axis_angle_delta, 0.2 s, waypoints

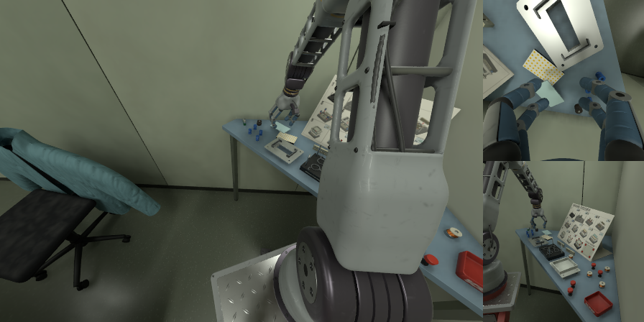R 866 -206 110, 18 -2 -98, 9 100 0, 59, tips 18 -42 147, 18 33 147, -18 33 147, -18 -33 147. Base. Camera 307 166 527, 66 -21 -73, -30 -95 0

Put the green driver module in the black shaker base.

position: 5.0 2.6 -1.2; rotation: 0.06 -0.93 -0.36 2.8; gripper: 4.0; thumb: 0.0 0.9 0.0; index: 0.0 -1.2 0.0; middle: 0.0 -1.2 0.0; ring: 0.0 1.2 0.0
base: 0.0 0.0 0.0
